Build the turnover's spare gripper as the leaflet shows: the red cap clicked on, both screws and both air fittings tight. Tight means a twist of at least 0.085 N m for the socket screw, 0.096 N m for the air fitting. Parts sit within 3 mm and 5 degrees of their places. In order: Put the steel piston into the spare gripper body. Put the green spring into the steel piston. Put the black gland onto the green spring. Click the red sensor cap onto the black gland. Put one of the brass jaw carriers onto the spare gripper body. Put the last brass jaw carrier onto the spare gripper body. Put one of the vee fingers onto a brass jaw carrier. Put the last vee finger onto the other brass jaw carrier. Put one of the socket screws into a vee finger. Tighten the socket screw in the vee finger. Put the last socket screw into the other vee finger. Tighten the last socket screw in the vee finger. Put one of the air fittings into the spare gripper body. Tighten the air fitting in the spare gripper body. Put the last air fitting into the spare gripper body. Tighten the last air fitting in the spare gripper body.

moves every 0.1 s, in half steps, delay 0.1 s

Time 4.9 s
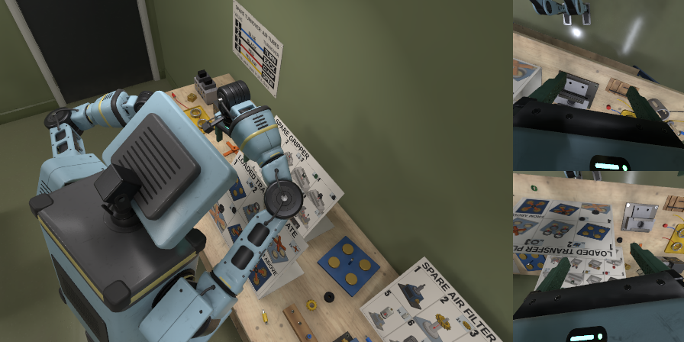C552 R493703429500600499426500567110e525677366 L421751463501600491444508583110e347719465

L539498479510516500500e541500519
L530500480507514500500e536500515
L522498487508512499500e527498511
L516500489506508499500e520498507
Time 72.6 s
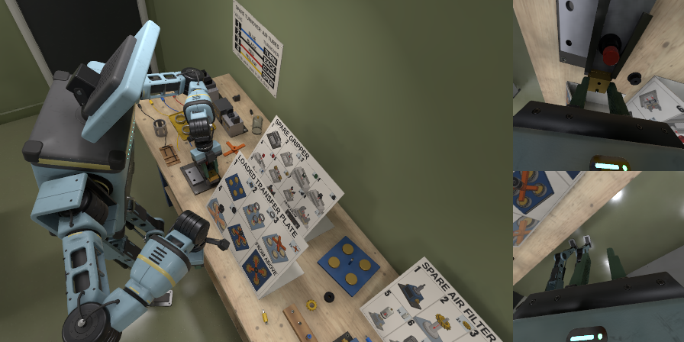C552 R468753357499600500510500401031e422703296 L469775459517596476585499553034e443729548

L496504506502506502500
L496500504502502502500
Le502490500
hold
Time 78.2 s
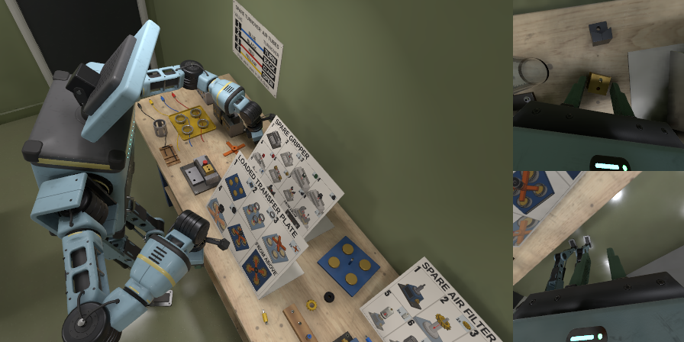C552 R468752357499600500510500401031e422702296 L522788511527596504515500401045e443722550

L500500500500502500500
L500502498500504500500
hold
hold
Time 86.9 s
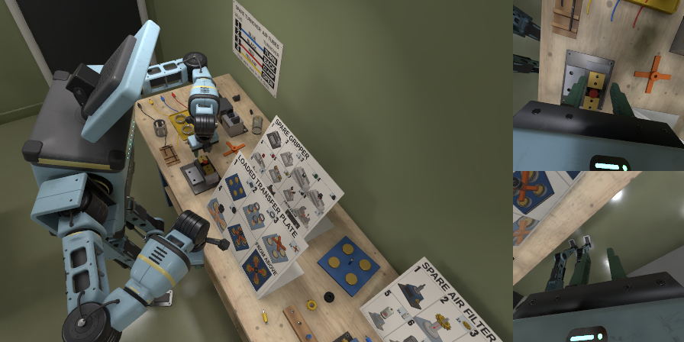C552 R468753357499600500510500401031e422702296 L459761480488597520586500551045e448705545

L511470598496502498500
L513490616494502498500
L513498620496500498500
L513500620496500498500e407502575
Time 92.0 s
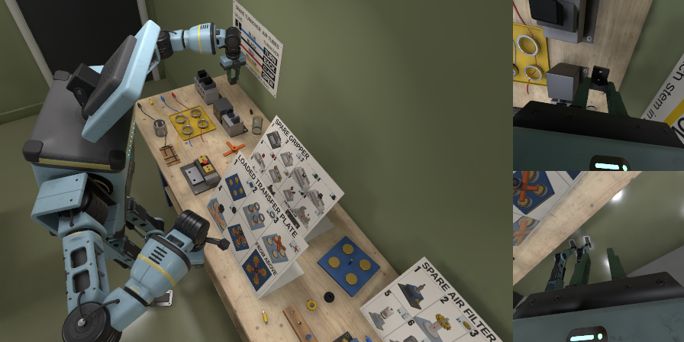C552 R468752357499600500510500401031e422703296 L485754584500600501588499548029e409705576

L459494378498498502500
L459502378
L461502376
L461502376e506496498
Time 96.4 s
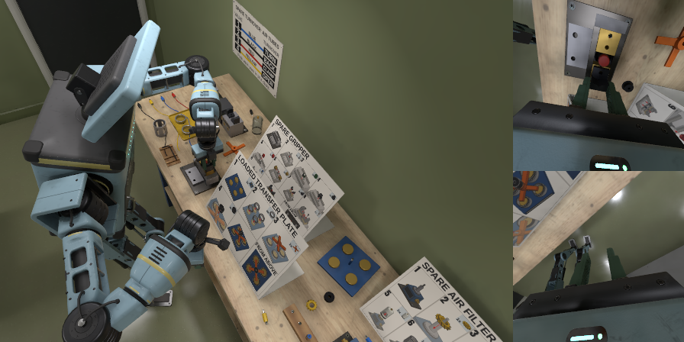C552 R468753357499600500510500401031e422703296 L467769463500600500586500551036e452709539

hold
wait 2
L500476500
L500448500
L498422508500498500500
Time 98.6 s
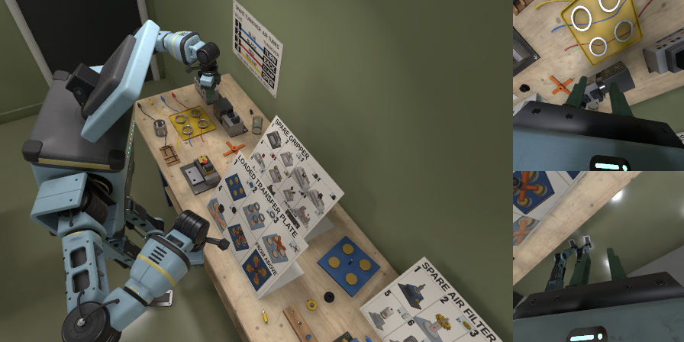C552 R468753357499600500510500401031e422702296 L463749549499600500518501598041e392705581

L500500510
L502500500502500500500
hold
hold
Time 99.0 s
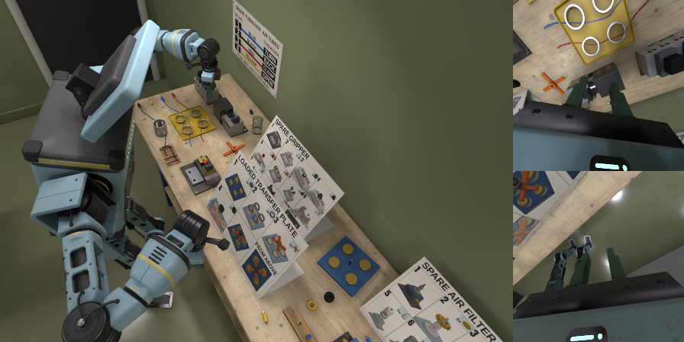C552 R468753357499600500510500401031e422702296 L463749552500600500515500599041e392705581

B502495496
B506488488
B511480479
B514474473
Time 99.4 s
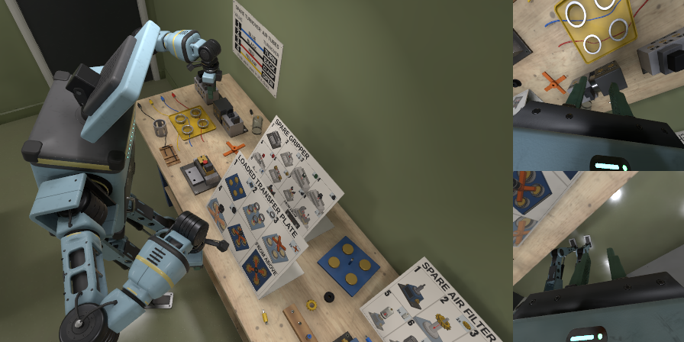C552 R467752352499600500508500400031e420702290 L467749548500600500517500598041e399705576

B516470469
L500500498 B515470469
B514472471
B512476476
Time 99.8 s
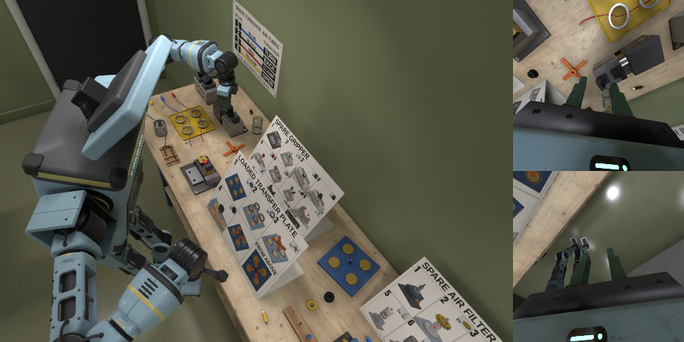C552 R468753331499600500499500400031e414702274 L485749526500600500526500596041e420705561

B508483483
B504492492
hold
hold
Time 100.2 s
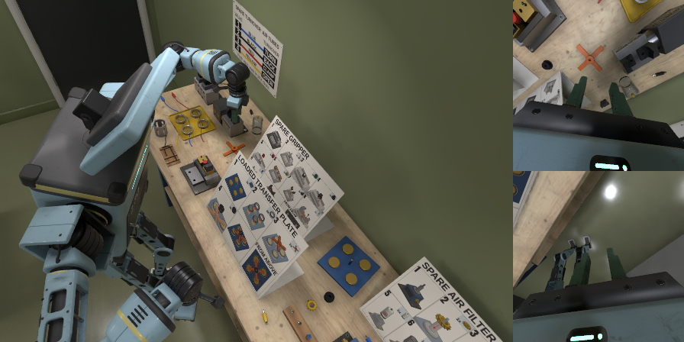C552 R467753321499600501494501400031e412702269 L493748515499600501531500595041e427705555

hold
hold
hold
hold
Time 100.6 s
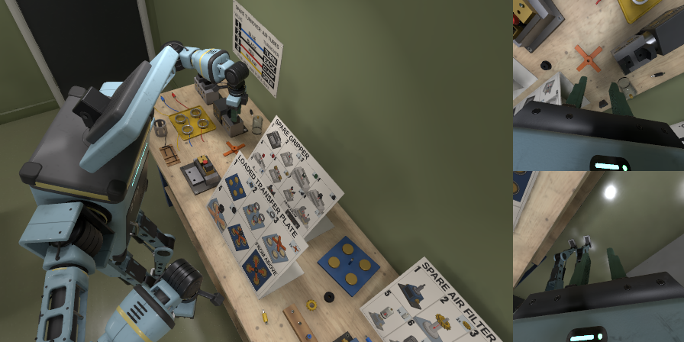C552 R467753322499600500494500400031e412702269 L492749516500600500530500595041e427705556

hold
L521500503500488500500
L547500505500472500500
L572500508500460500500
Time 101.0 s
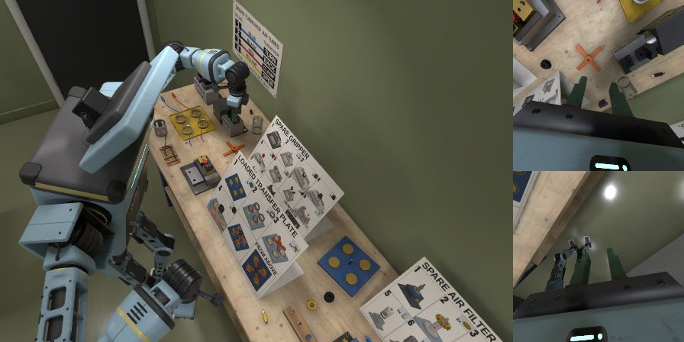C552 R467752322499600500494500400031e412702269 L494749516500600500527500596041e428705555

L586500509500450500500
L599500512500442498500
L607500514500438498500
L611506514500436500500e581490446
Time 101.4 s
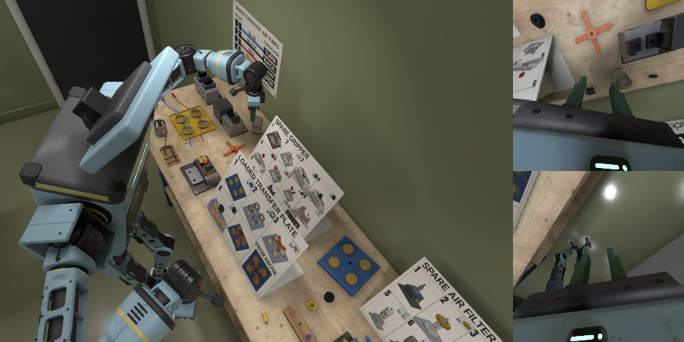C552 R467752322499600500494500400031e412702269 L515749519500600500485500599041e446704546

L603520511500440500500e576494442
L578552509500456498500e556512453
L548582507500472498500
L521588505502486498500
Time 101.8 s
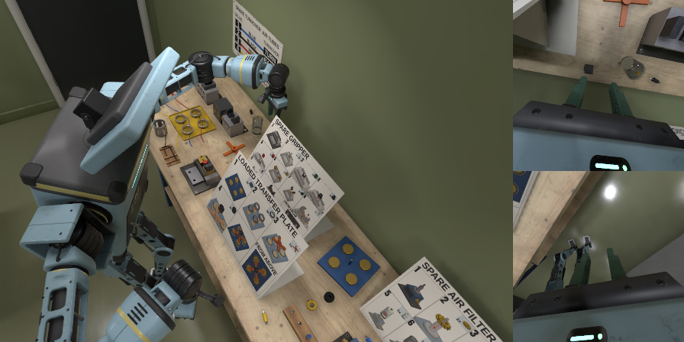C552 R467752322499600500494500400031e412702269 L534757521499600499449500586041e459706536

L506582501
L502558500
L500540500
L500520500
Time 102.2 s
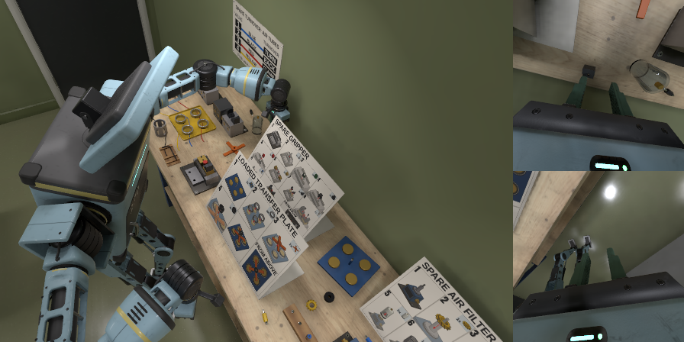C552 R467753322499600500494500400031e412702269 L536772521499600500445500584041e460711535

hold
L500500500
hold
L502504500
L509518493
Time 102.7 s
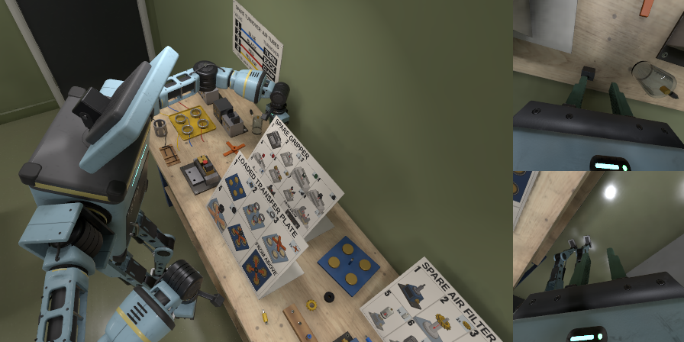C552 R467752322499600500494500400031e412702269 L536774521500600500445500584041e460712535

L516534484
L519548479500498500500
L517554481
L510544488e512514484
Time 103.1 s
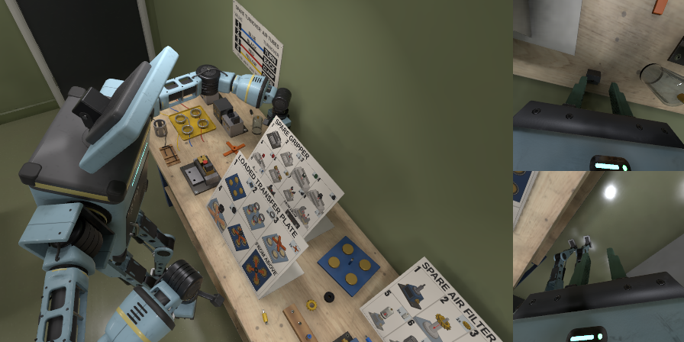C552 R467753322499600500494500400031e412702269 L539782518500600500445500583041e464717530

L504528497
L500512502
hold
hold
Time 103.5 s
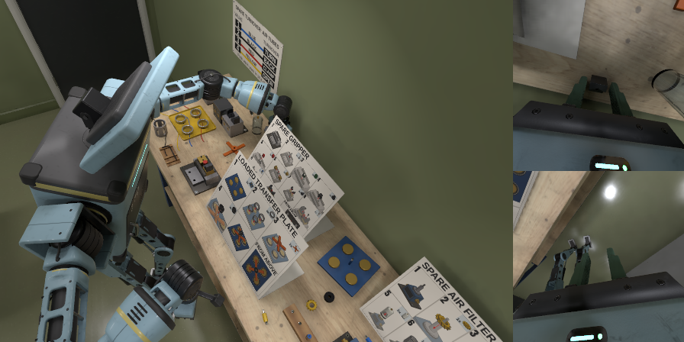C552 R467752322499600500494500400031e412702269 L540788517500600500445500583041e465718529

hold
L500500500500500500460
hold
hold
hold
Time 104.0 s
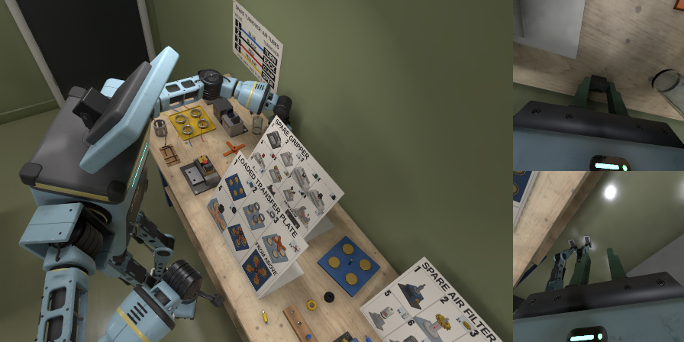C552 R467753322499600500494500400031e412702269 L540788517500600500445500583030e465718529

hold
hold
L495478505
L491454509
L488428514
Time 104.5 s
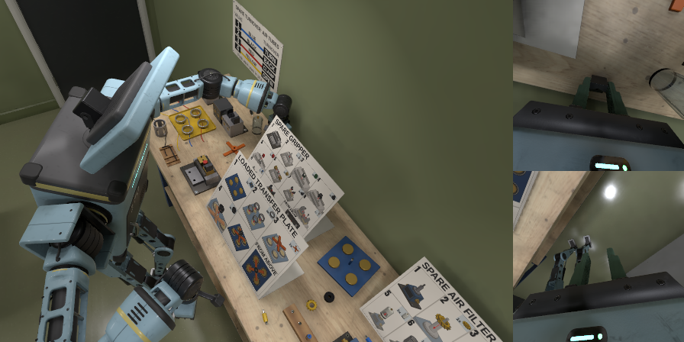C552 R467752322499600500494500400031e412702269 L539783518500600500445500583029e463716531

L484412515
L483398519
L481392519e481452521
L481396519e482454517
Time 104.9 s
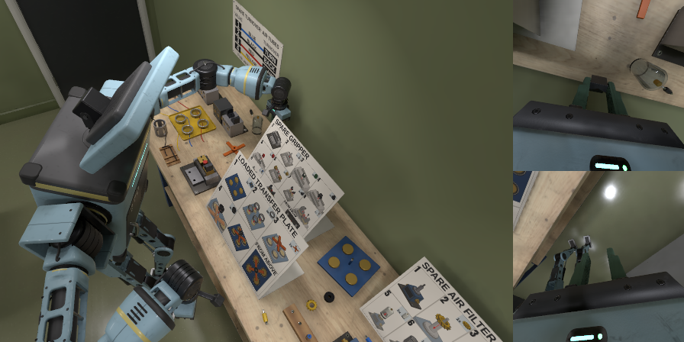C552 R467753322499600500494500400031e412703269 L535762522500600500445500583029e459707536

L483406519e485464510
L486424514e491472505
L491446509
L497472507
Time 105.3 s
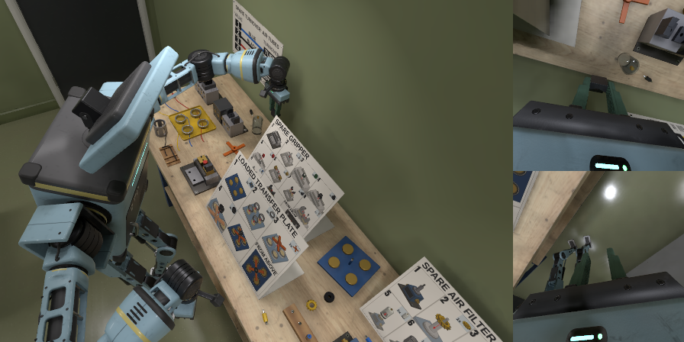C552 R467752322499600500494500400031e412702269 L532746525500600500445500583029e457701538

hold
hold
L500500498
B500500501
B499498509
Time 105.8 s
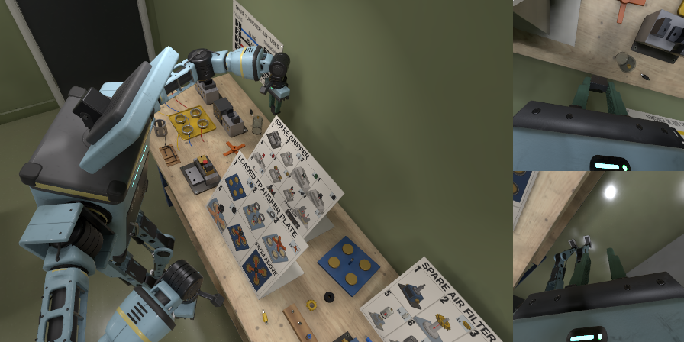C552 R467753322499600500494500400031e412702269 L532744525500600500445500583029e457700538

B498495523
B496492539
B495489553
B494487563
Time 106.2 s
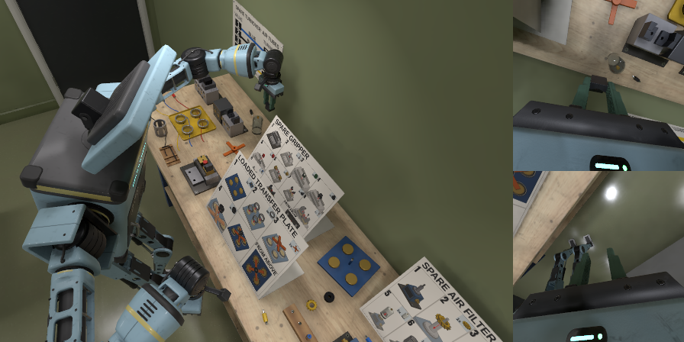C552 R472753326499600500501500400031e420702269 L524744532500600500439500580029e448700540

B494485567
B494485567
B494487563
B495489555
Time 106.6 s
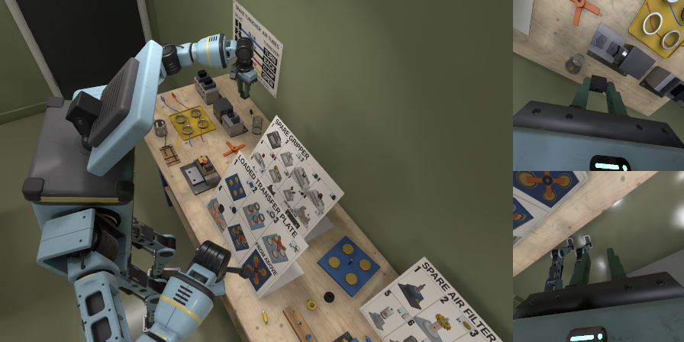C552 R486753338499600500523500403031e452702273 L491744552500600500423500564029e412700542

B496491543
B497494527
B499497512
B499499510
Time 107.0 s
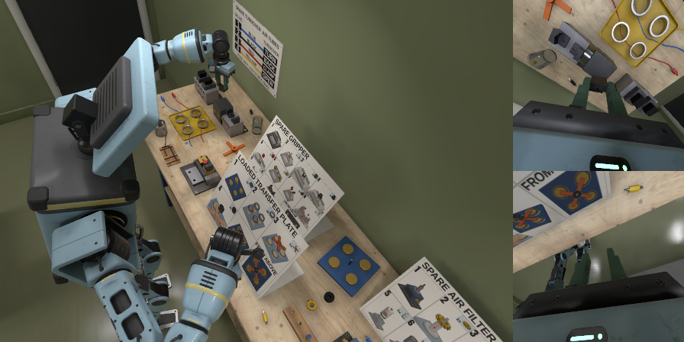C552 R492753346499600500534500406031e463702276 L473744559500600500416500555029e398700541

B496497522
B493494539
B491492553
B490490562
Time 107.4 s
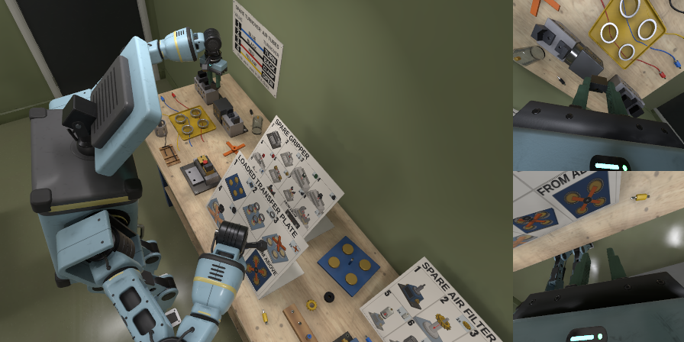C552 R495753353499600500542500409031e474702282 L458744564500600500412500548029e382700538

B489489567
B489489568
B489490564
B491492555
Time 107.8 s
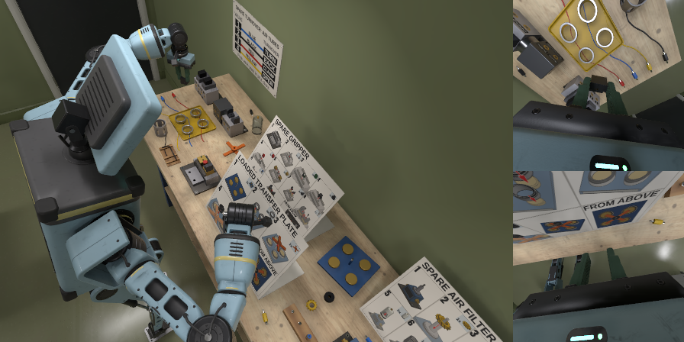C552 R500753368499600500557500418031e489702292 L426744568500600500405500531029e359700531

B493494544
B495496528
B498498512
hold
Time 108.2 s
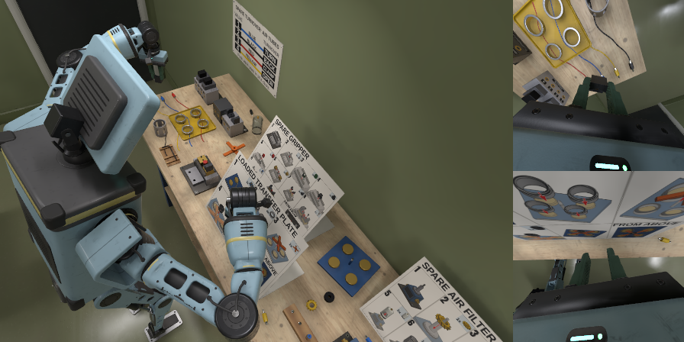C552 R501752380499600499568500427031e502702304 L400744568500600500402500518029e338700522

hold
hold
hold
hold
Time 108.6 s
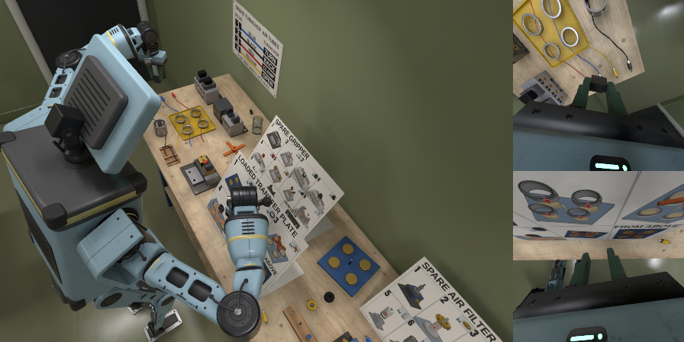C552 R501753380499600500568500427031e502702303 L401744568500600500402500518029e339700522

hold
hold
L513500480500516500500
L527500458500532500500
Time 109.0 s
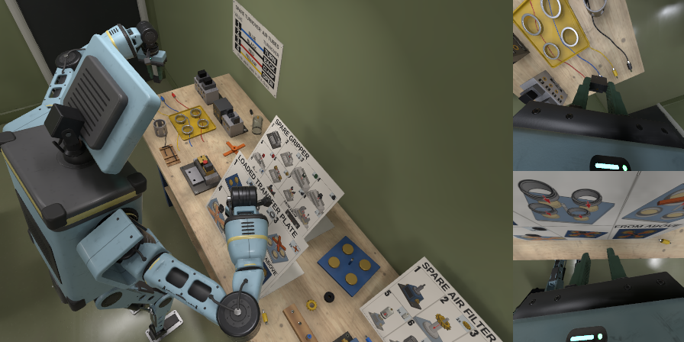C552 R501753380499600500568500427031e501702303 L401744567500600500402500519029e339700522

L540498438500548500500
L550498422500560500500
L557500410500570500500
L562500404500576500500e524494501
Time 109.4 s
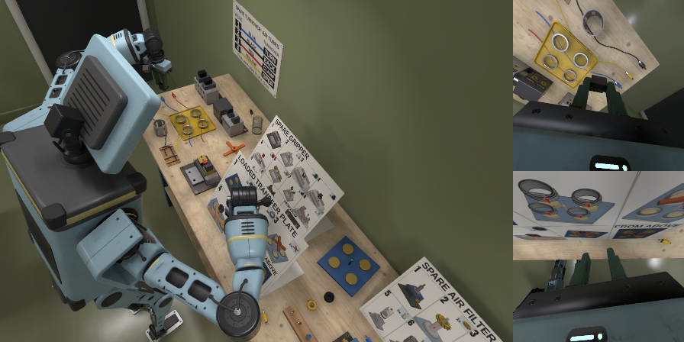C552 R501752380499600500568500427031e502702303 L410744553500600500417500556029e339701522

L564498400500578500500e533492500
L564498400500578500500e541496499
L563500402500576500500e550496498
L564502400499578502500
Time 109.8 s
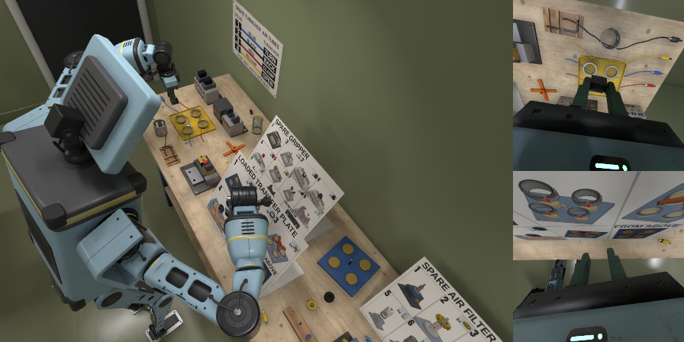C552 R501752380499600500568500427031e502702303 L424744531500600500463500593029e346700522

L564500400500578500500
L564498400500578500500
L563498402500576500500e573494483
L563500402500576500500e577492479
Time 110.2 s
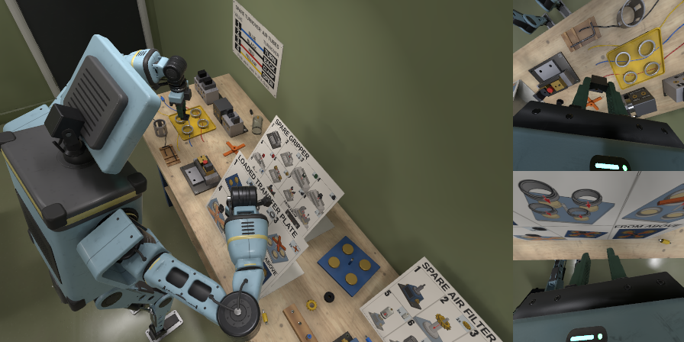C552 R501752380499600500568500427031e502702304 L439744509500600500522500598029e361700521

L564498400500578500500e581494474
L563504402500578500500e582500469
L560522410501572498500e576508467
L549548424501560498500
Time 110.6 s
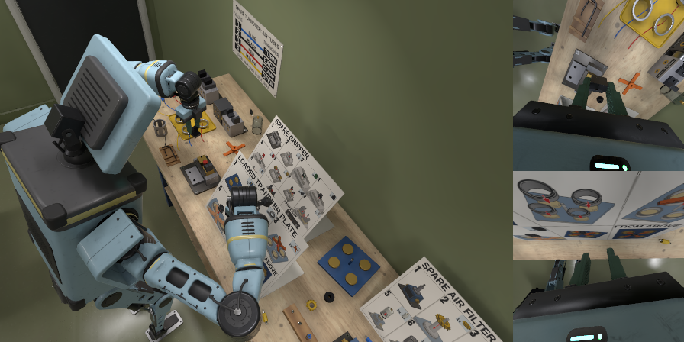C552 R501753380499600500568500427031e502703304 L452744487500600500572500569029e378699515

L530568455500536500500
L512572484500514500500
L501562498
L499542502
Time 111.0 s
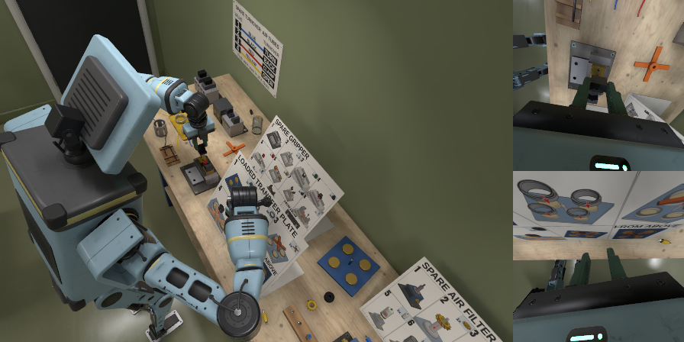C552 R501753380499600500568500427031e502703304 L458760479500600500586500550029e388707511

L499520502
L500506500
hold
hold
L498506503
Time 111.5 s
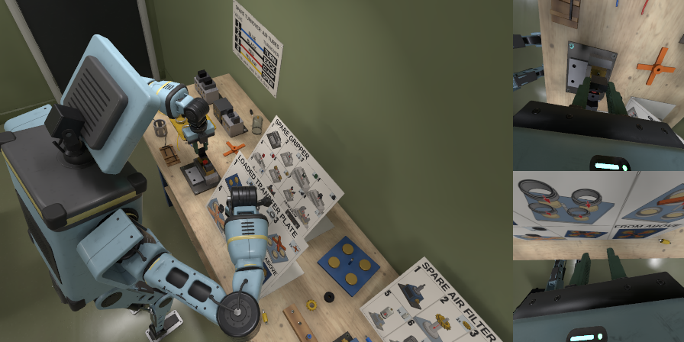C552 R501752380499600500568500427031e502703303 L458763479500600500586500551029e387709511

L496514505
L496516505
L498512503
hold
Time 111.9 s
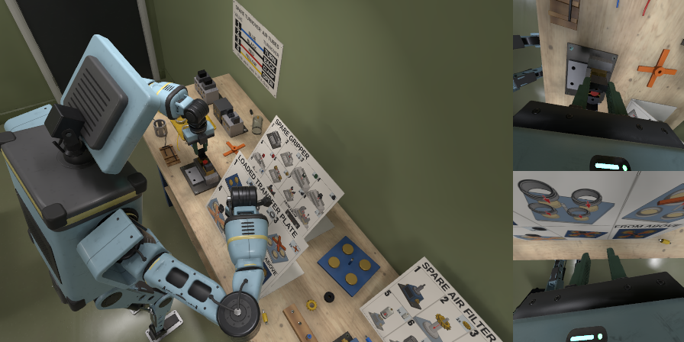C552 R501753380499600500568500427031e502703303 L457766480500600500586500551029e386711511

hold
hold
L501502498
L501504498
L500504500
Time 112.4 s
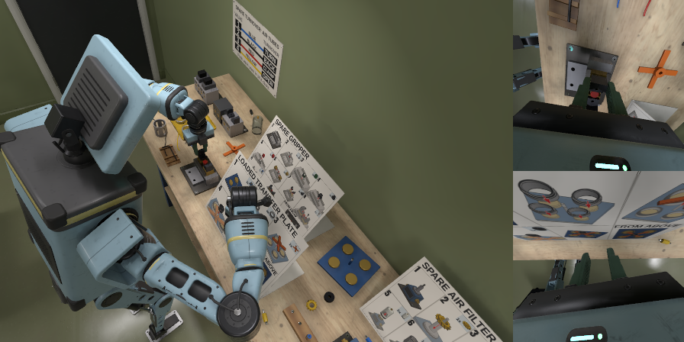C552 R501752380499600500568500427031e502703303 L457767480500600500586500551029e387711511

L500504500
L500506500
L500506500
L500506500
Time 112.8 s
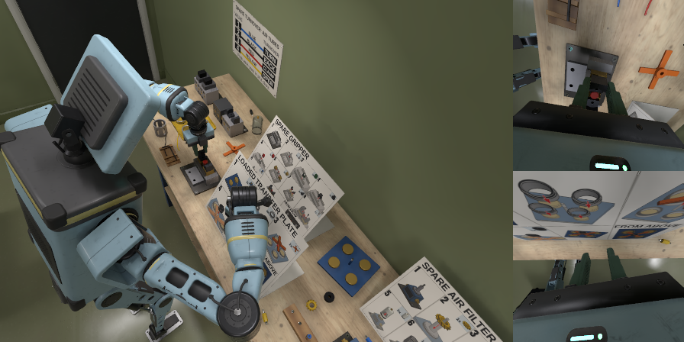C552 R501753380499600500568500427031e502703303 L457768480500600500586500551029e387712511

L500504500
L500502500
hold
hold
L500502500498500499512
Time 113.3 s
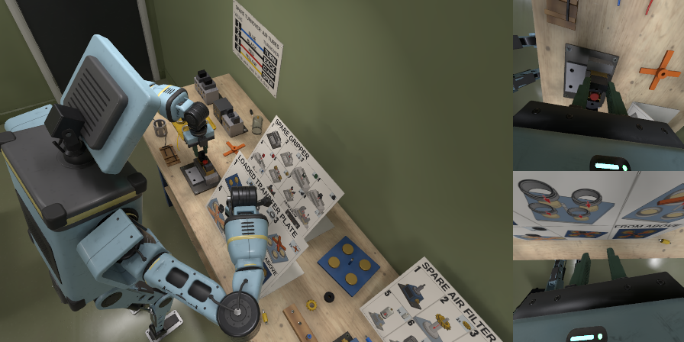C552 R501752380499600500568500427031e502703303 L457769480500600500586500551029e387712511

hold
L498500499500500500500
hold
hold
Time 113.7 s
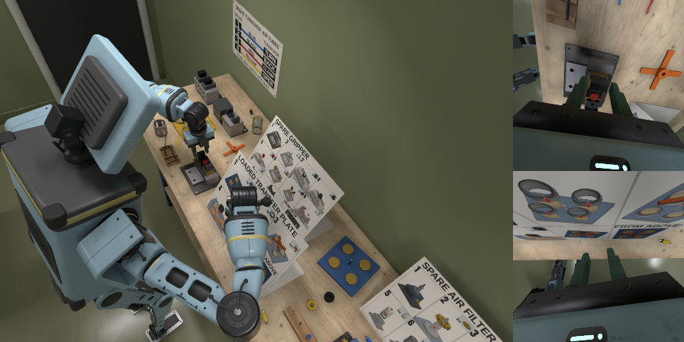C552 R501753380499600500568500427031e502703303 L457769480500600500586500551041e386712512

hold
R506502479500498500491 L499476502e499480502
R514506455501496498500 L491454505
R521508430501494498500 L464452523
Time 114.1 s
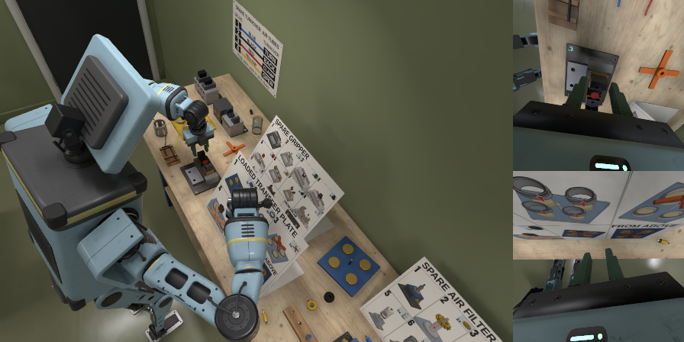C552 R503753375500600500569500428022e499704299 L456764480500600500586500551041e385709512

R524510413500494500500 L435464541
R527510402500492500500 L413476557
R531512395498492499500 L404482562
R533512392498492499500 L399486566e388490530
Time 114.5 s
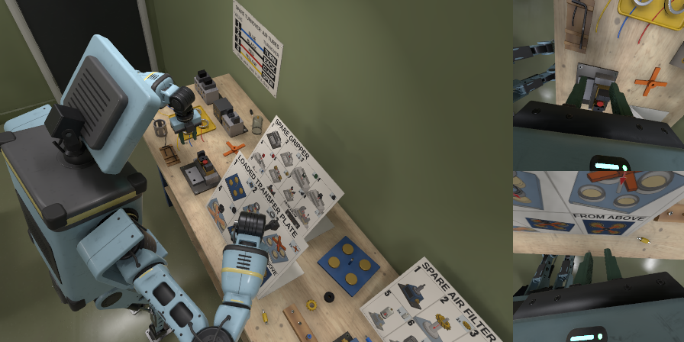C552 R509755355500600500573500432022e484710283 L439758491501600500586500551041e367707520

R534512390500490500500e423528446 L399486566e386488520
R539514394500490500500e433526459 L400486564e385494512
R550516405498490499500e452516473 L403488564e389498503
R574520433498486499500e494502498 L408490560e397500496
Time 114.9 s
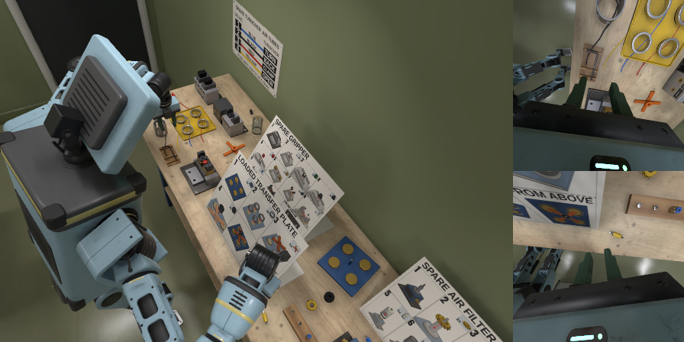C552 R517759332500600501578501437022e469715273 L417755506501600500586500551041e341706523

R597522466498484499500e534490518 L419488556e409498490
R610524494498482499500 L435490546
R608526510498484499500 L452494533
R590536514498488499500 L474498518
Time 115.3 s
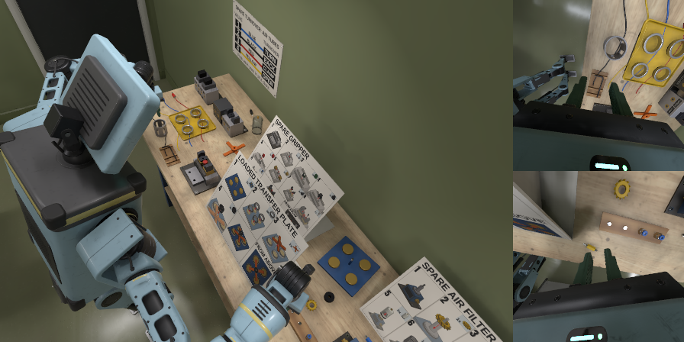C552 R536763327499600500584501446022e476713277 L403753515501600500586500551041e327705521

R564544512500490497500
R534544508
R511536506
R502520504
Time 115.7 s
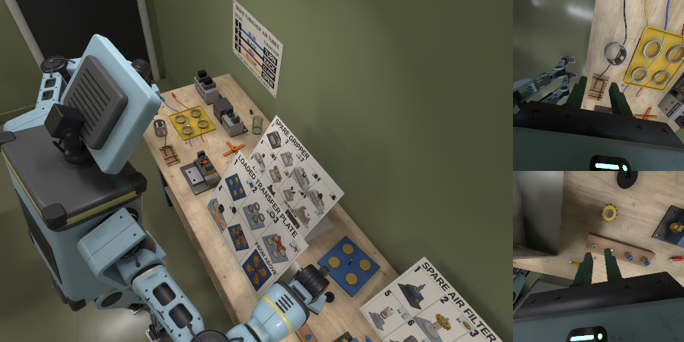C552 R548773329500600500587500451022e486710284 L401753516500600500586500551041e324705520

R499506502500500500500
hold
R502500501 L500500500
hold
R499502502
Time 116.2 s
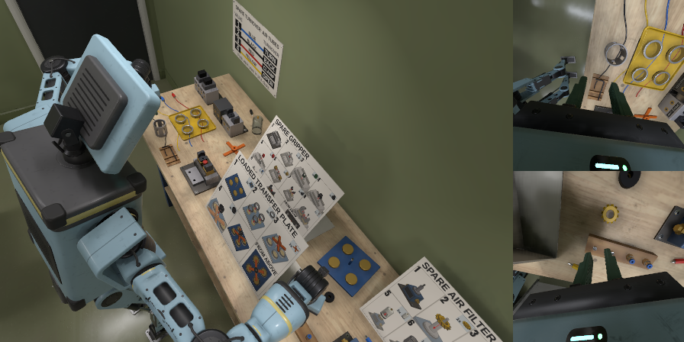C552 R548774329500600500587500451022e486710284 L401753516500600500586500551041e324705520

R494516505
R490530507
R491542505
R494548505
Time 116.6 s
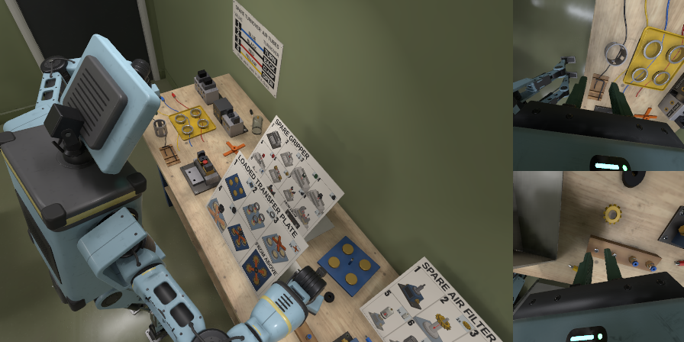C552 R546778330500600500587500451022e486710285 L401753516500600500586500551041e324705520

R498538503
R500522500
R500510500
hold
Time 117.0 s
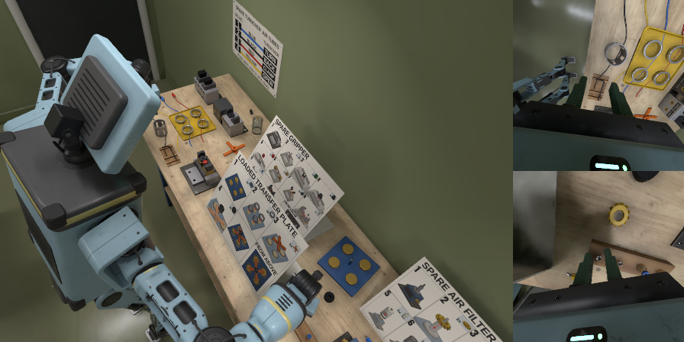C552 R546785330500600500587500451022e487710285 L401753516500600500586500551041e324705520

hold
hold
hold
hold
R500500500500500500478
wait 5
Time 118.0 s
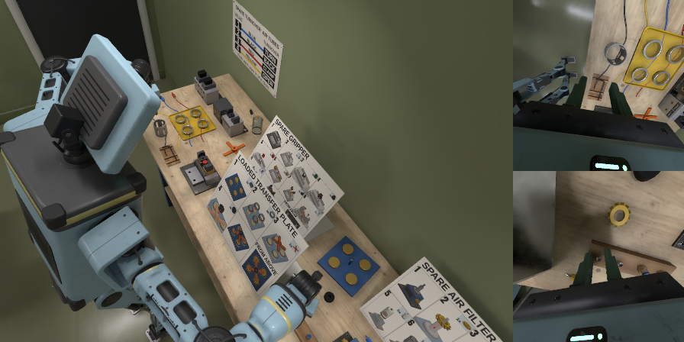C552 R546785330500600500587500451015e487710285 L401753516500600500586500551041e324705520

hold
hold
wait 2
R498476499
R498448499
